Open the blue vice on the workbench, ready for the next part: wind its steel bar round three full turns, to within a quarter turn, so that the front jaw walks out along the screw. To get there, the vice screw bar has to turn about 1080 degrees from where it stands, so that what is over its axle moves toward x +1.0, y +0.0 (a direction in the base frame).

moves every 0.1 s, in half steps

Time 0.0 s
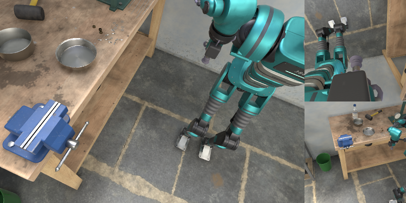C559 R558605354500600500407500537040e535574418

hold
R500504500e495510497
R500512500e487530490
R498524499503500499500e486548485
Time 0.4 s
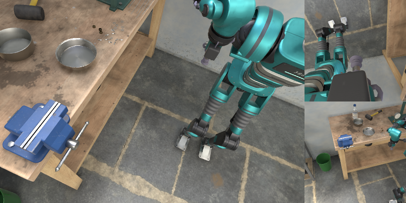C559 R558607353500600500407500537040e534577417

R498534499e487556486
R500540500e492560491
R500548500e494558494
R500552500e497554498
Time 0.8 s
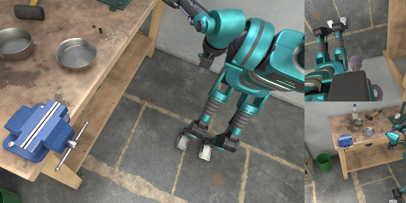C559 R558618353500600501407500537040e532590415

R500544500e500544500
R500538500e500542500
R502538501e500542500
R500536500e500540500
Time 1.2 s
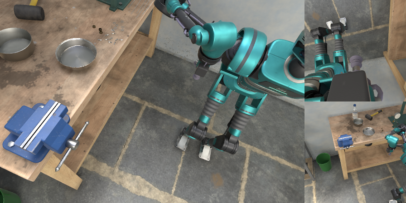C559 R558627353500600501407500537040e532599415

R500538500e502540501
R500544500e502542504
R500544500e503544502
R500542500e502544501
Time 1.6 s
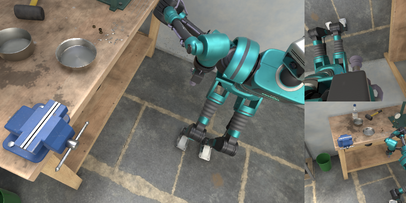C559 R558636353500600501407500537040e532609415

R500542500e503542502
R500544500e503542502
R500546500e502544504
R500544500e502544504
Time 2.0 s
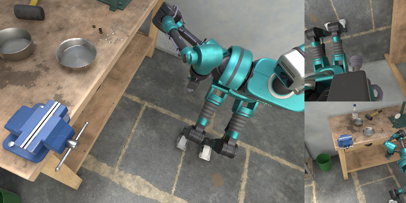C559 R558646353500600501407500537040e533618416

R500542500e503544502
R500540500e503546502
R500534500497500501500e503546499
R500524500e499540497
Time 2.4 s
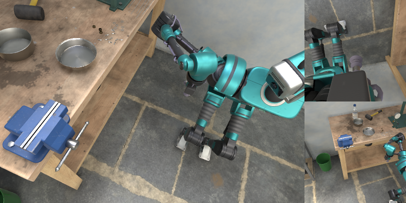C559 R558654353500600500407500537040e533628416

R501514503e499524497
hold
hold
hold
hold
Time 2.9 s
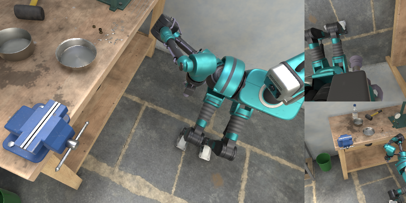C559 R558655354500600500407500537040e533631416

R471496482500502516500e492484482
R441490462501504531500e489462471
R431488456503504536500e496446470
R431486459502504538500e508434477
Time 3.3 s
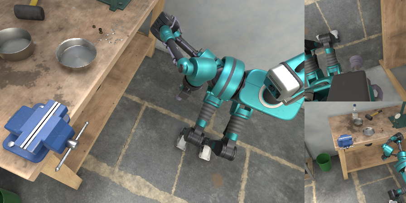C559 R548654347482598501410483539040e532624411

R431486459501502539500e509440473
R431488459501502539500e504450468
R430488458499504538500e504454465
R431486456499504538500e506454462
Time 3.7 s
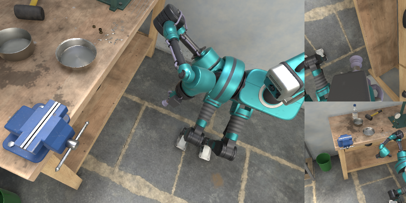C559 R533651338454589502419458541040e533612404

R432488457499502538500e508456457
R431488459501502539500
R431486459501504539500
R431486459500504537500
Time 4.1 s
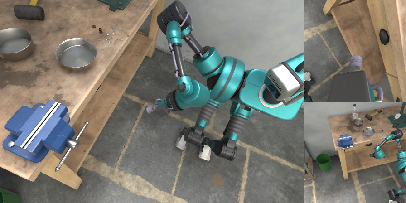C559 R518648328431572504436437543040e535603394

R431486459500504537500
R431486459501504539500
R431486456501502539500e494490441
R430488458499502538500e491498442
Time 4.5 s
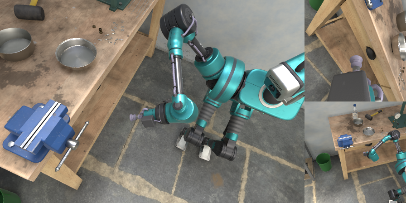C559 R503645318414550506457421544040e536598381

R430488461499504538500e499494437
R432486457501504539500e499496433
R432486457501502539500e489514439
R437488462501502535500e485522445
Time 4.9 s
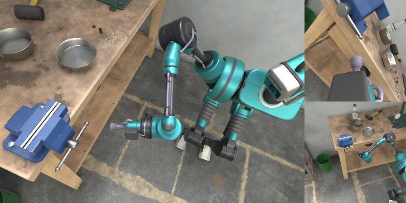C559 R488643309403524509482412545040e534598367

R460492477501502523500
hold
hold
R499498502
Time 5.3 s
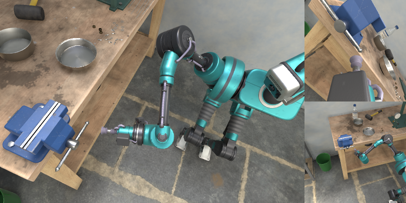C559 R483642306401514510492411545040e534600362

hold
hold
R499500502
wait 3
R482530492
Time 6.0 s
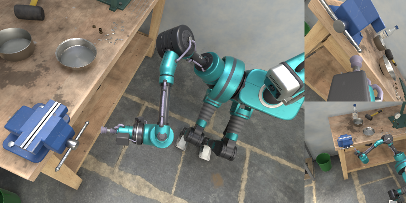C559 R483641306401514509492411545040e533600363

R461558483
R455570479
R459562484
R456534500e482530495
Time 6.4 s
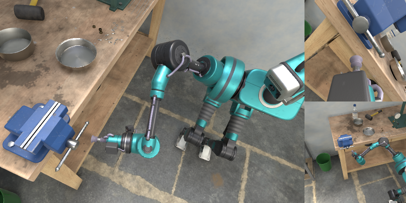C559 R474655302401514510492411545040e530607354

R456502521
R473478531
R493462528
R503450523
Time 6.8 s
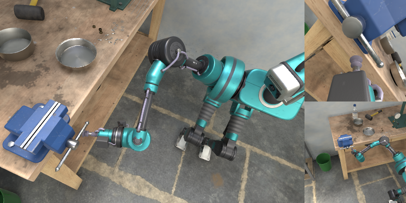C559 R468651307401514509492411545040e529608361

R503440515
R495428497
R488418477e514480499
R479424451e511490469
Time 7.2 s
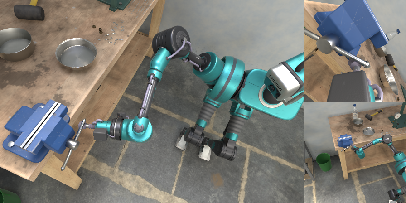C559 R467637307401514510491411545040e531603364

R471444433
R467472420
R469500413
R473532418e498552418
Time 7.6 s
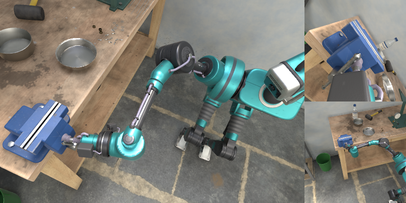C559 R460629291402514510492411545040e534605348

R478558430e495562431
R486580455e494556446
R499592474
R508596502
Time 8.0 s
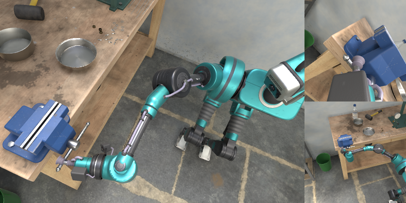C559 R457641281401514510492411545040e533617336

R520592525
R530576552
R536554571
R538524583e482476573
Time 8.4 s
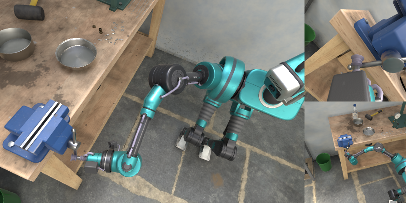C559 R462658290401514509492411545040e530616343

R540494584e486470586
R533464576e495466587
R525440562
R515420538
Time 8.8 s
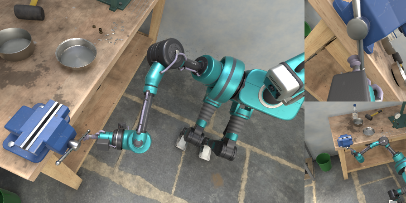C559 R468654305401514509491411545040e528609361

R504408514
R490412485
R480420461e513484477
R471438438
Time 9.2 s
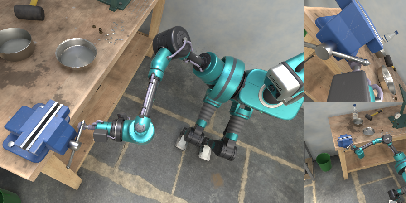C559 R467634304402514510491411545040e531603363

R466462421
R469494413
R471524417
R476554429e495558424
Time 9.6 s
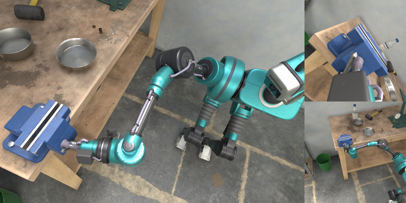C559 R460631288402514510492411545040e534607345

R483574445e490564444
R493590471e491552463
R507596492e491536483
R519592520
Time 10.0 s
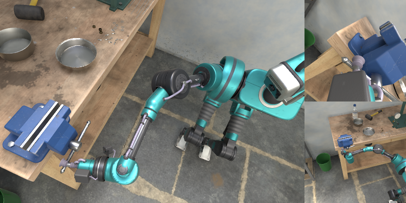C559 R459647281401514510492411545040e532618336

R527582545
R534558565
R537532581
R539502586e485472583
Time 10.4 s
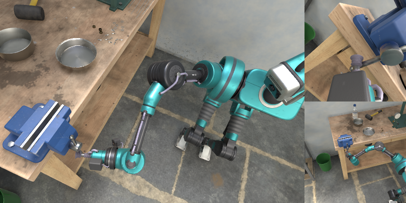C559 R465659293401514509492411545040e529615346

R537472581e496464585
R527446566e508458576
R517424547
R504412521
